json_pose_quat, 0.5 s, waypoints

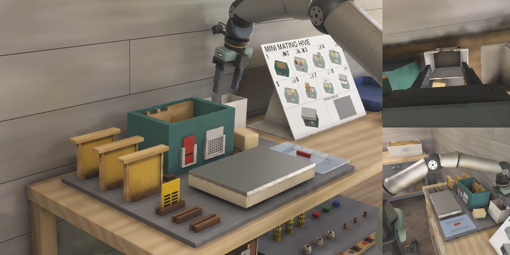R -142 -718 156, -1 -22 -97, -100 5 -1, 66. Base. Camera 1129 364 554, -69 -66 -30, -70 72 3
{"arm": {"position": [-0.142, -0.718, 0.156], "rotation": [0.080, 0.685, -0.720, 0.080], "gripper": 0.066}, "base": [0.000, 0.000, 0.000]}

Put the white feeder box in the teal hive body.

{"arm": {"position": [-0.142, -0.717, 0.125], "rotation": [0.080, 0.682, -0.723, 0.079], "gripper": 0.076}}
